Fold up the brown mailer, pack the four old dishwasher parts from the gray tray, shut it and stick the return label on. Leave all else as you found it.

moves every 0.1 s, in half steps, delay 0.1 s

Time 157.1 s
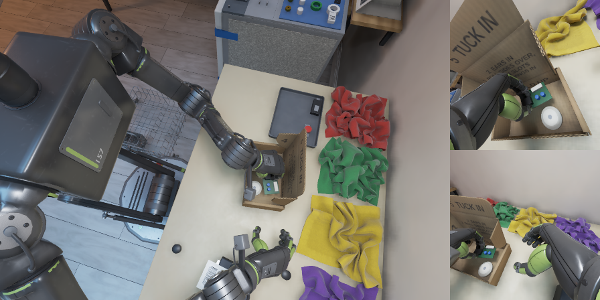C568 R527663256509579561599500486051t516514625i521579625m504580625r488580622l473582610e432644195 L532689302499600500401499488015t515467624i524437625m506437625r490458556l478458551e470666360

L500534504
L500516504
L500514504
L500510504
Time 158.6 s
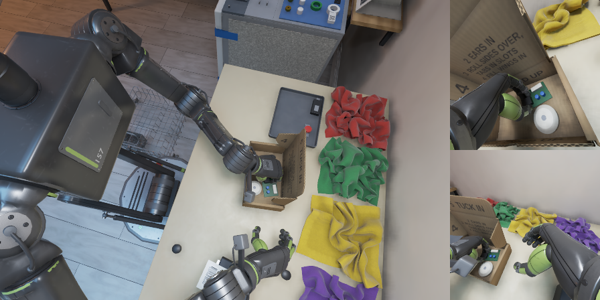C568 R527663256509579561599500486051t516514625i521579625m504580625r488580622l473582610e432644195 L532698302500600500401500488015t515467624i524437625m506437625r490457556l478458551e466669361

Lt500502500i500498500m500498500
Lt500504500i500496500m500496500
Li500495500m500495500
Lt500504500i500498500m500498500r500501501l500501501
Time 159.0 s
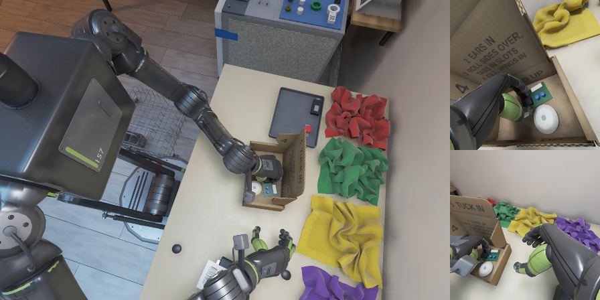C568 R527663256509579561599500486051t516514625i521579625m504580625r488580622l473582610e432644195 L532698302500600500401500488020t515470624i524435625m507435625r490457556l478458551e466669361

Li500499500m500499500r500500503
Lr500501504l501502505
Ll501501504
Lr500503504l501501506
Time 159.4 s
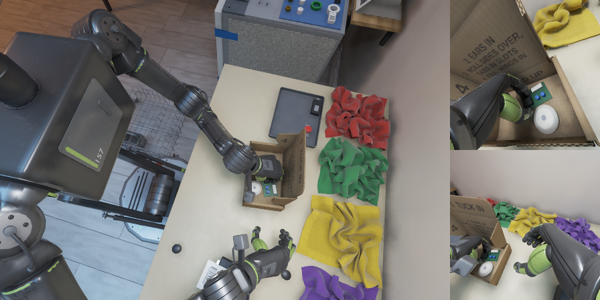C568 R527663256509579561599500486051t516514625i521579625m504580625r488580622l473582610e432644195 L532698302500600500401500488027t515474624i524433625m507432625r490458559l478459553e466669361

L498484504r500502504
L498456504r500502503l500501503
L486428507r500500502e520484497
L465410512r500500502l500500501e520486501
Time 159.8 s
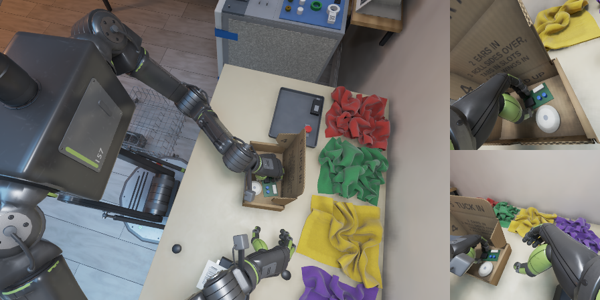C568 R527663256509579561599500486051t516514625i521579625m504580625r488580622l473582610e432644195 L532694302500600500401500488027t515474624i524432625m507432625r490460564l479461558e467668361

L438418526
L413448544502502500500r500499501
L421476571502506500500
L461492600500512502500
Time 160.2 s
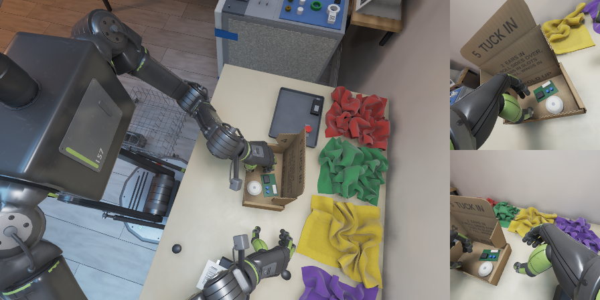C568 R527663256509579561599500486051t516514625i521579625m504580625r488580622l473582610e432644195 L520679307501600500401501489027t515474624i524432625m507432625r490460566l479461559e467668365

L496498620500514502500
L512500627500516502500e470484622
L522500622500516502500e470472618
L535500615500516500500e471464606
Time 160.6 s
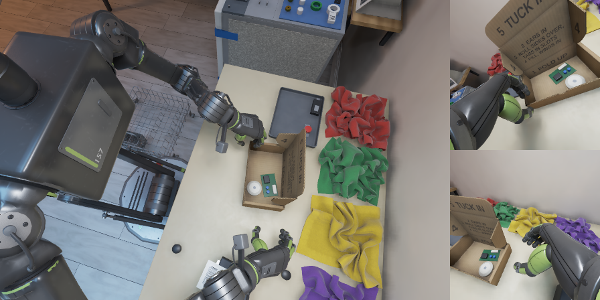C568 R527663256509579561599500486051t516514625i521579625m504580625r488580622l473582610e432644195 L517678331500600500400500498027t515474624i524432625m507432625r490460566l479461559e460668387

L558500598502516500500
L587502574502514500500
L606502557500512498500
L613502550500512498500
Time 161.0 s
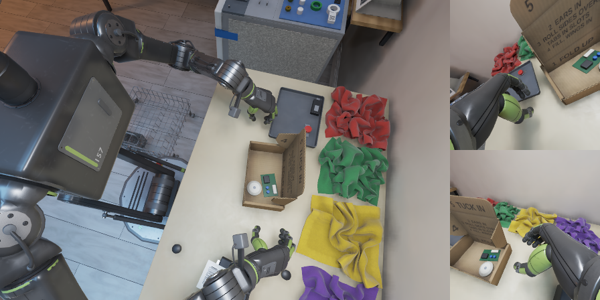C568 R527663256509579561599500486051t516514625i521579625m504580625r488580622l473582610e432644195 L529678352500600500401499510027t515474624i524432625m507432625r490460566l479461559e458661404

L613502548500514498500
L613502546500514498500
L613502546500512498500
L613500546500512498500
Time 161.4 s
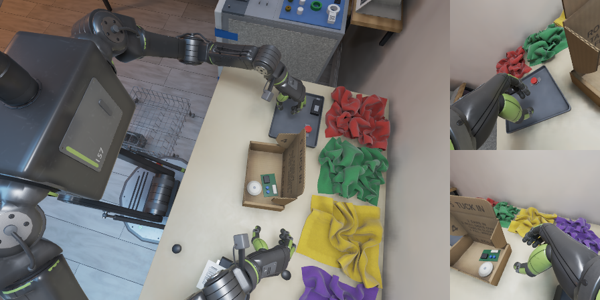C568 R527663256509579561599500486051t516514625i521579625m504580625r488580622l473582610e432644195 L554679363500600500402500520027t515474624i524432625m507432625r490460566l479461559e468654403

L607502543502512498500
L594506538502512498500
L582512533502510498500
L557528522
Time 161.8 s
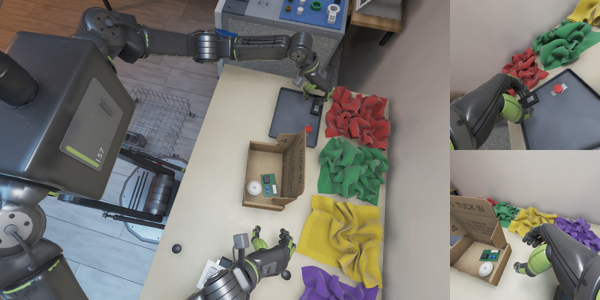C568 R527663256509579561599500486051t516514625i521579625m504580625r488580622l473582610e432644194 L577681373499600500404499529027t515474624i524432625m507432625r490460566l479461559e482644395

L528546508502504498500
L508540501502502498500
hold
hold
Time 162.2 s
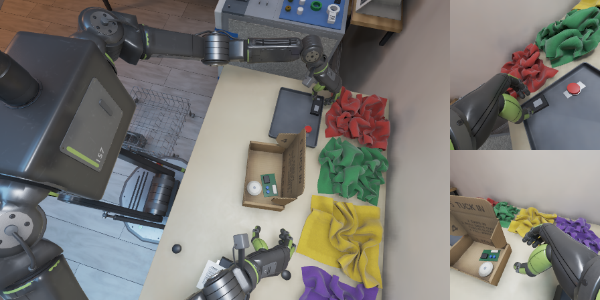C568 R527663256509579561599500486051t516514625i521579625m504580625r488580622l473582610e432644194 L585688376500600500405500532027t515474624i524432625m507432625r490460566l479461559e488639389

hold
hold
hold
hold
L496498496
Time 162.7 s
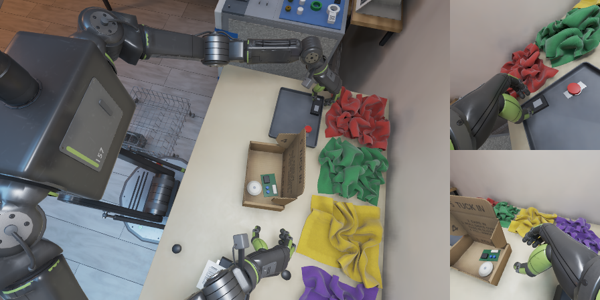C568 R527663256509579561599500486051t516514625i521579625m504580625r488580622l473582610e432644194 L585689376500600500405500532027t515474624i524432625m507432625r490460566l479461559e488639388

hold
hold
hold
L490504503498500496500
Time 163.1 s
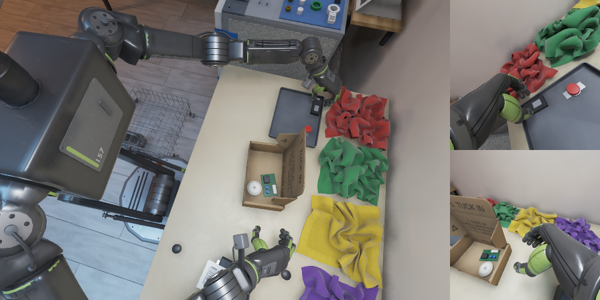C568 R527663256509579561599500486051t516514625i521579625m504580625r488580622l473582610e432644194 L585689375500600500405500532027t515474624i524432625m507432625r490460566l479461559e488640388

L480512505496500494500
L469522508497498490500
L467524508495498488500
L478522507497498492500
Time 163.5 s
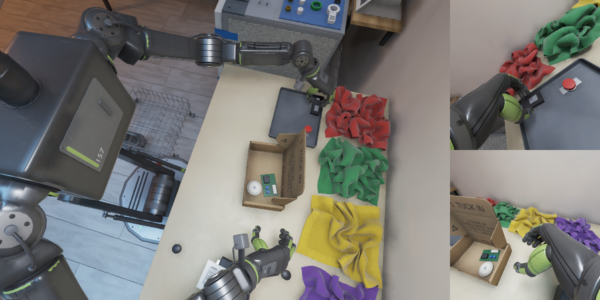C568 R527663256509579561599500486051t516514625i521579625m504580625r488580622l473582610e432644194 L581692376506600499405506531027t515474624i524432625m507432625r490460566l479461559e483645392

L492516503
L498512498
L498510496
L498506500
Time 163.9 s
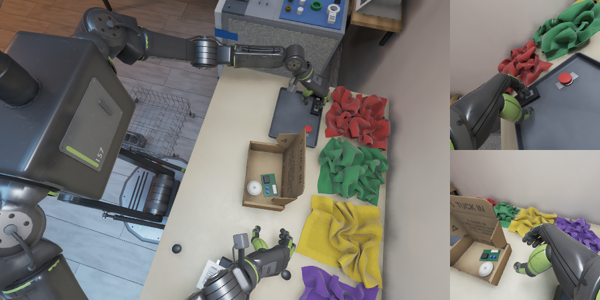C568 R527663256509579561599500486051t516514625i521579625m504580625r488580622l473582610e432644194 L580696377508600497405509531027t515474624i524432625m507432625r490460566l479461559e479649394

hold
Li500499500
hold
Lm500499500
Lm499499501
hold
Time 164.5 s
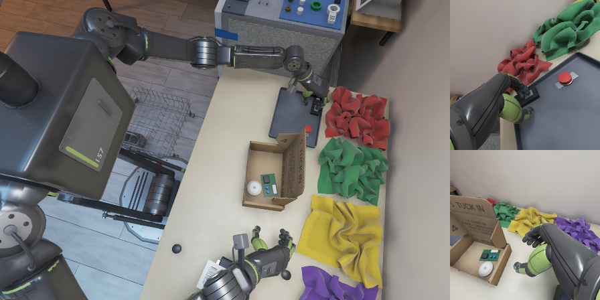C568 R527663256509579561599500486051t516514625i521579625m504580625r488580622l473582610e432644194 L580697377509600497405509531027t515474624i524432625m506432625r490460566l479461559e479649394

hold
L494502500
L488502499
L478502499
L472504498m501500500
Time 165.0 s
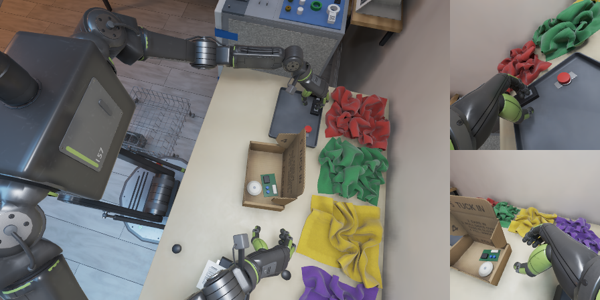C568 R527663256509579561599500486051t516514625i521579625m504580625r488580622l473582610e432644194 L579696377509600497405509531028t515474624i524432625m506431626r490460566l479461559e478650395

L472504498
L472504496
L472504496
L474504498m500501500
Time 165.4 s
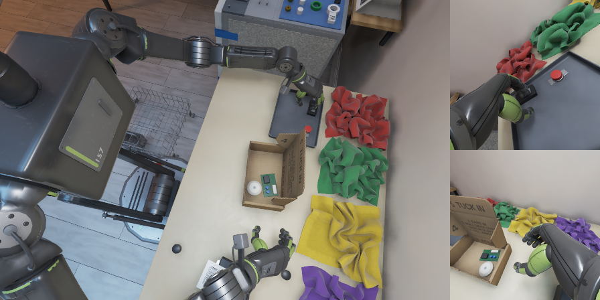C568 R527663256509579561599500486051t516514625i521579625m504580625r488580622l473582610e432644194 L574696376509600498405510531028t515474624i524432625m506431625r490460566l479461559e473653398

L476502498
L482492499m500501501
L494480500500500504500
L516470497502500506500m500501500
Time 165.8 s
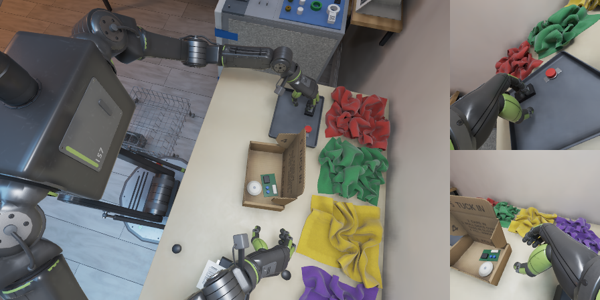C568 R527663256509579561599500486051t516514625i521579625m504580625r488580622l473582610e432644195 L570696376509600498405509531028t515474624i524432625m506431626r490460566l479461559e470654401

L532466494503500510500
L533474492503500510500
L524480494503500508500
L512490497
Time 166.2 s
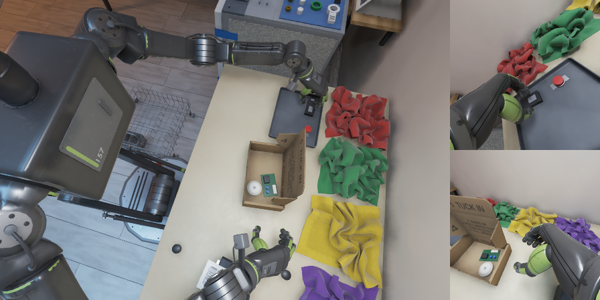C568 R527663256509579561599500486051t516514625i521579625m504580625r488580622l473582610e432644194 L576691374502600499405502531027t515474624i524432625m506432625r490460566l479461559e478649396

hold
L498498500500500500500
hold
hold
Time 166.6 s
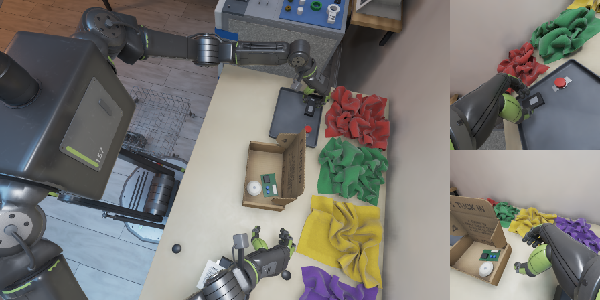C568 R527663256509579561599500486051t516514625i521579625m504580625r488580622l473582610e432644194 L577690374500600500405500531027t515474624i524432625m506432625r490460566l479461559e480647395

L498504500497504490500t500506500i500495500m500494500
L500510502493508478500t500509500i500492500m500491500
L502516504492512465500t500507500m500493500
L504518506491514459500
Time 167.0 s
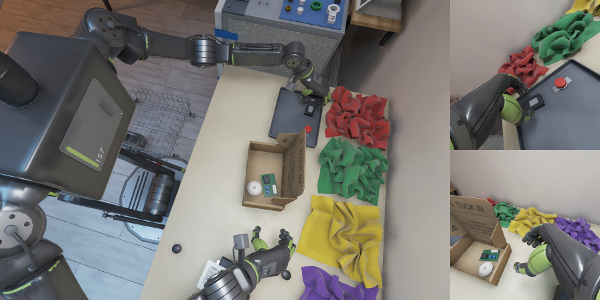C568 R527663256509579561599500486051t516514625i521579625m504580625r488580622l473582610e432644194 L578692374515599496408515536042t515482624i524425625m506424625r490460566l479461559e475651397

L502522506494508474500
L500522502497502490500
L498522498
L498522498
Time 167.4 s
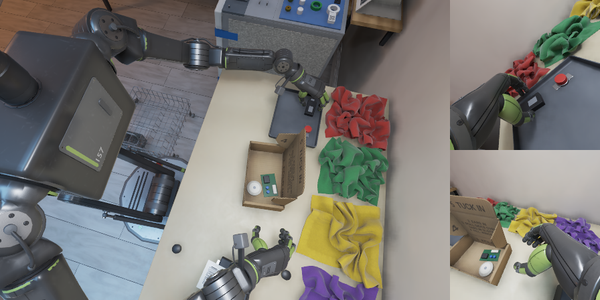C568 R527663256509579561599500486051t516514625i521579625m504580625r488580622l473582610e432644194 L579697375527596492412528538044t515482624i524424625m506424625r490460566l479461559e472655398

L498512500
L496510500
hold
Lt500503500
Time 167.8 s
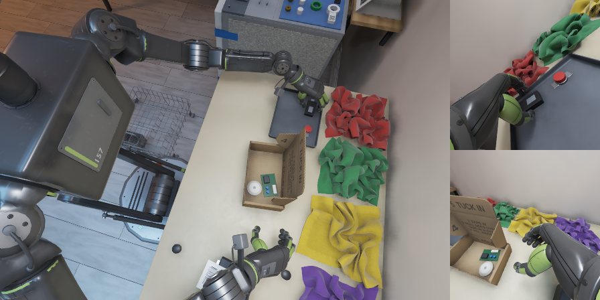C568 R527663256509579561599500486051t516514625i521579625m504580625r488580622l473582610e432644194 L579698375527596492412528538042t515481624i524424625m506424625r490460566l479461559e472655397

Lt500495500i500506500m500506500
Lt500490500i500512500m500512500
Lt500499500i499500500m500501499
Lt501495499i499502499m500502498r500500499l500500499
Lt501495499m500502499r500500497l500500498
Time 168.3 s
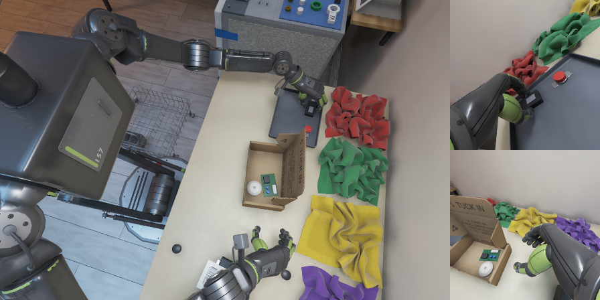C568 R527663256509579561599500486051t516514625i521579625m504580625r488580622l473582610e432644195 L579698375527596492412528538030t515476624i524430626m506431626r490460566l479461559e472655397

Ll501500497
Lt500496500r500500497
Li500503500l500499498
L496502498m500503499
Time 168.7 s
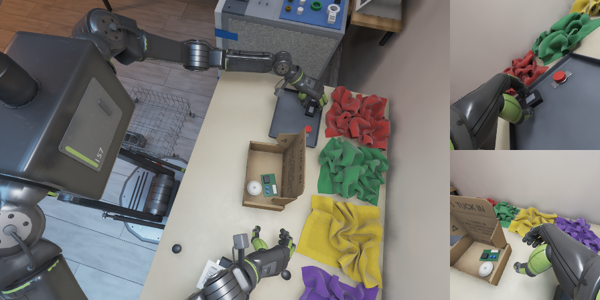C568 R527663256509579561599500486051t516514625i521579625m504580625r488580622l473582610e432644195 L579698375527596492412528538029t515474624i523430625m507430625r491460562l479460556e472655397

L496494498t500495499
L496482498
L496466500t501495499i500503500m500503500r499499499
L498454502t501494499i500503500m500505499
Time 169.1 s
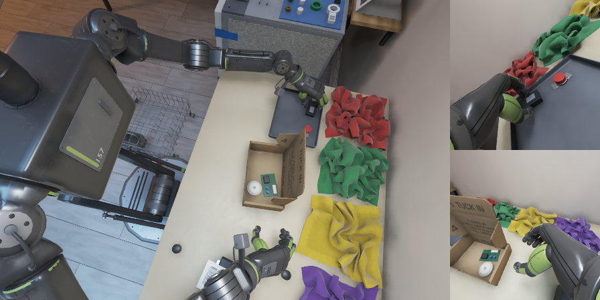C568 R527663256509579561599500486051t516514625i521579625m504580625r488580622l473582610e432644195 L579696375526596492412527538026t515473624i523432625m507431625r490459562l478460556e471655397

L498458500t501493499i500503500m499506499r500499499l500500499
L498468500t500491498i499504499m499507498r500499498
L498482500t501490498i499505499m499508498l501500498
L498490500t501488497i499506498m500508497r500500498
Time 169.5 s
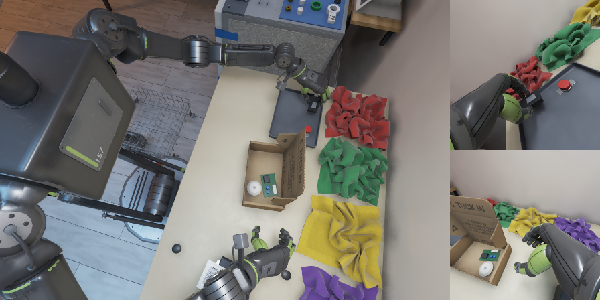C568 R527663256509579561599500486051t516514625i521579625m504580625r488580622l473582610e432644194 L579689375527596492412528538025t515472624i523433625m506432626r490458560l478460555e472653399

Lt501487497m500509497r500500498l500499498
Lt501486496i500507498r500499498
L498494500t502485496m500510496
L496472500
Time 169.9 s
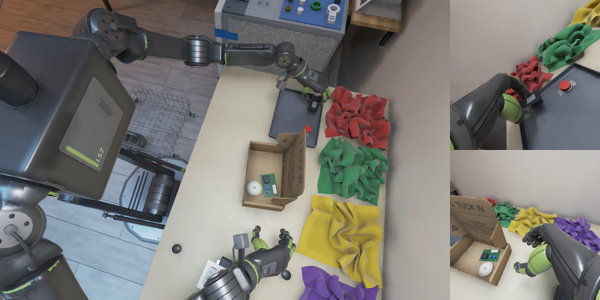C568 R527663256509579561599500486051t516514625i521579625m504580625r488580622l473582610e432644194 L579689375527596492412528538024t514472624i523433625m506432626r490458557l478459552e472653400

L488450495502502500500
L457450481502504504500t502485496i499507498m499511496r500500499l500499499
L422466465504508506500
L403480458503508508500
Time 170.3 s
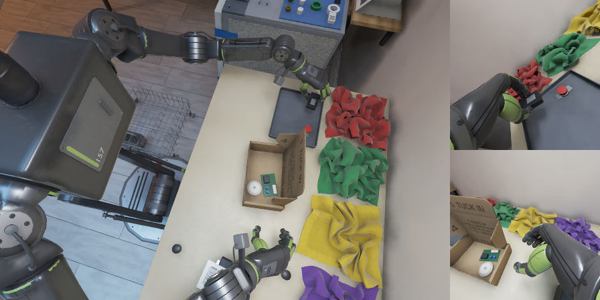C568 R527663256509579561599500486051t516514625i521579625m504580625r488580622l473582610e432644194 L573680372525597493412526540024t514472624i524433625m506432626r490457557l478458552e470652403

L397490453503510510500
L397498453503510510500
L397500453503510510500
L397498453503510510500
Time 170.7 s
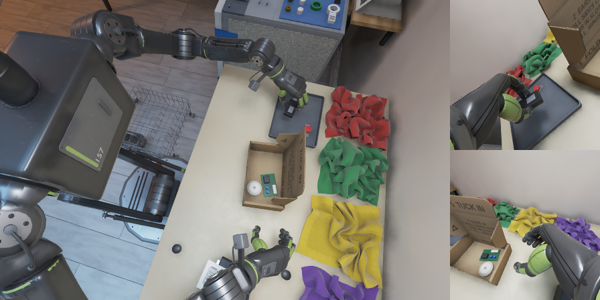C568 R527663256509579561599500486051t516514625i521579625m504580625r488580622l473582610e432644194 L552678363519598494414519547024t514472624i523433625m506432626r490457556l478458551e459655410

L397496453503510510500
L397496453503510510500
L401496451503510510500
L412498438503510510500
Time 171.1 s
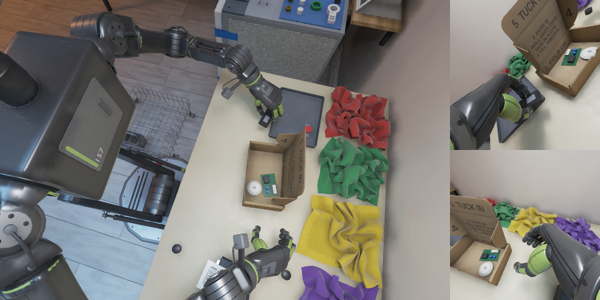C568 R527663256509579561599500486051t516514625i521579625m504580625r488580622l473582610e432644195 L530678353512599496416512553024t514472624i523433625m506432626r490457556l478458551e451657414

L427498421503510510500
L452498405503510510500
L475498394503510508500
L497498392503508508500t503485496m500511495
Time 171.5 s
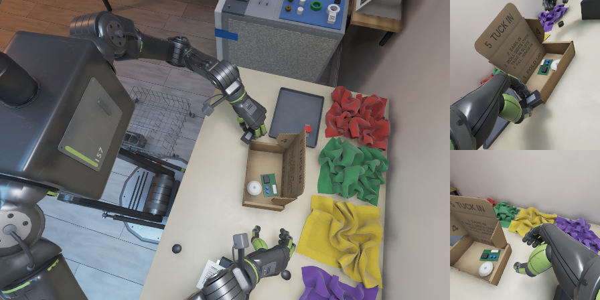C568 R527663256509579561599500486051t516514625i521579625m504580625r488580622l473582610e433644195 L517678335505600498420505559024t514472624i523433625m506432626r490457556l478458551e453661408

L515504401503508508500
L543520425
L563542454
L549572479
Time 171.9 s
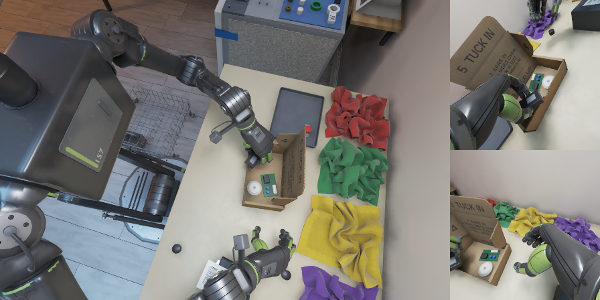C568 R527663256509579561599500486051t516514625i521579625m504580625r488580622l473582610e432644195 L523681315500600500422500563024t515472624i524433625m507432626r490457556l478458551e465664389

L522590495
L504570504
L498534504
L498516504
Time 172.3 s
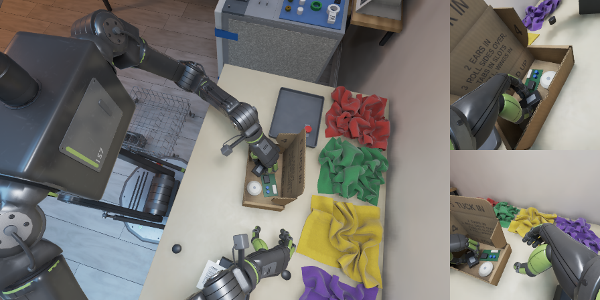C568 R527663256509579561599500486051t516514625i521579625m504580625r488580622l473582610e432644194 L528696314500600500422500563024t515472624i524434625m507432625r490457556l478458551e463667386

L498518504
hold
L498516504
Li499504499
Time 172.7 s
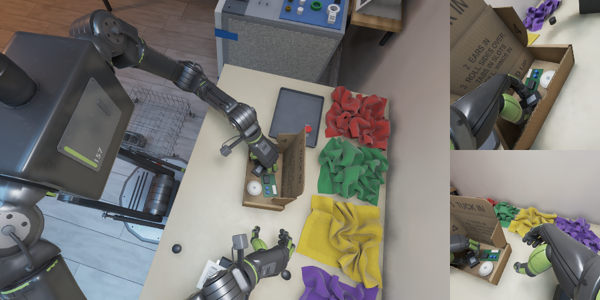C568 R527663256509579561599500486051t516514625i521579625m504580625r488580622l473582610e432644195 L528697314501600499422502563025t515474624i523435624m507433624r490457556l478458551e462667386

hold
Lt502486497i500503500m499507498
L498510506t501495499i500501500m500502499
L498506506t500501500i500499500m500499500
Lt500503500i500497500m500497500
L498500504t500504500i500495500m500495500
L496478506
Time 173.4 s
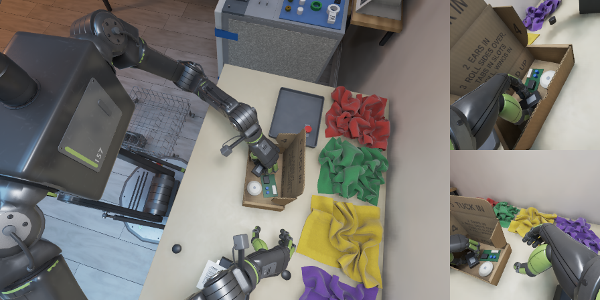C568 R527663256509579561599500486051t516514625i521579625m504580625r488580622l473582610e433644195 L528697314501600499422501563028t515477624i523435624m506432624r490457556l478458551e463667386

L494448506i500496500
L479420509t500502500i500498501m500499501r500501502l500501502
L461412517t500501500i500498501m500499501r500503503l500501503
L445434542i500498501m500498501r500502506l501502505
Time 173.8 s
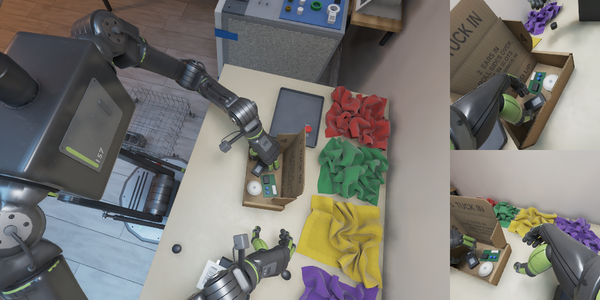C568 R527663256509579561599500486051t516514625i521579625m504580625r488580622l473582610e432644194 L526687314500600500422500563036t515479624i523429624m506428624r490458557l478458552e465665387

L439462568500502500500r500501504l501501503
L464484596502504502500r500500503
L497496610500506502500i500499500r500500502l500500502
L527500608500506502500r500500502
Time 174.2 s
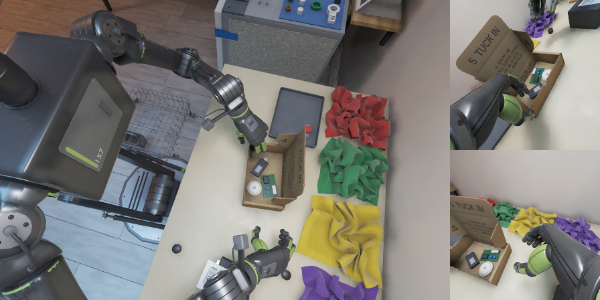C568 R527663256509579561599500486051t516514625i521579625m504580625r488580622l473582610e432644194 L516677327501600500423500564038t515480624i523427625m506426625r490460562l478460556e460662400

L548500595500506500500r500500502
L576500563500506500500r500500502l500500501
L600502533500506500500
L613502513l501501502
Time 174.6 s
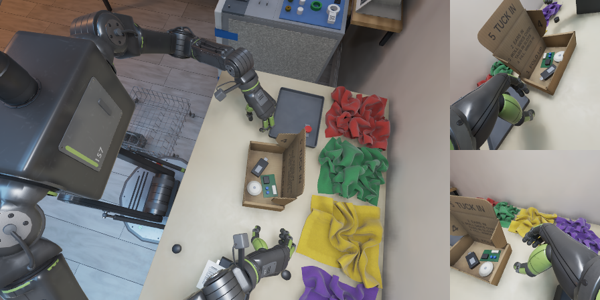C568 R527663257509579561599500486051t516514625i521579625m504580625r488580622l473582610e432644195 L526678347500600500426500567039t515480624i523427625m506426625r490460565l478460558e457655412

L614500507502504498500l501501501
L614500507502504498500
L612500507500504498500
L610506507500504498500
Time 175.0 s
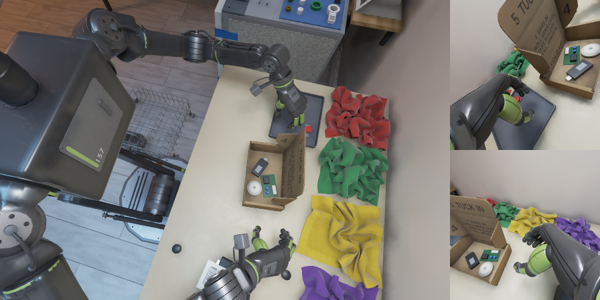C568 R527663256509579561599500486051t516514625i521579625m504580625r488580622l473582610e432644195 L551679350499600500429500570039t515480624i523426625m506426625r490460566l479461559e472651402

L604514507
L570530505502502496500
L530544502
L504536500
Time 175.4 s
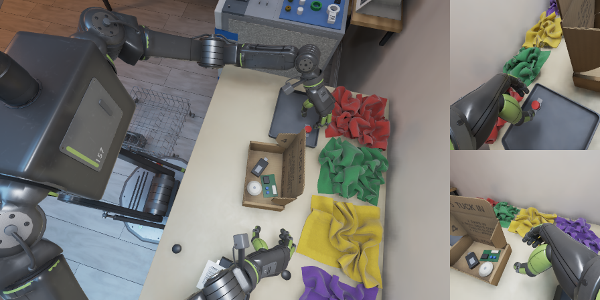C568 R527663256509579561599500486051t516514625i521579625m504580625r488580622l473582610e432644194 L572683351499600499430500572039t515480624i523426625m506426625r490460566l479461559e485643389

L498514500
hold
L498498500500500500500
hold
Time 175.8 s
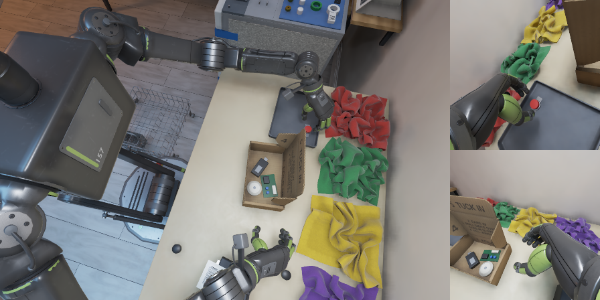C568 R527663256509579561599500486051t516514625i521579625m504580625r488580622l473582610e432644194 L573688351500600500431500572039t515480624i523426625m506426625r490460566l479461559e485644387

Lt500499500
L498504500
L498510500
L500518500
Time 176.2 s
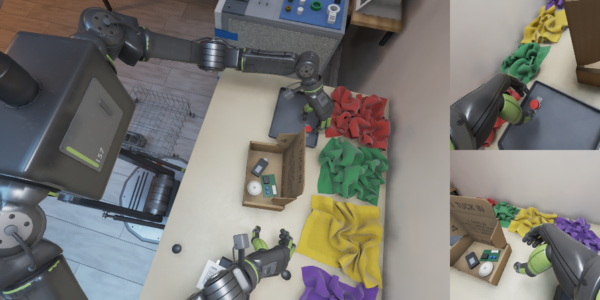C568 R527663256509579561599500486051t516514625i521579625m504580625r488580622l473582610e432644194 L573688351500600500431500572038t515480624i523426625m506426625r490460566l479461559e485644387

L502524502
L500526500
L498524500
L498522502
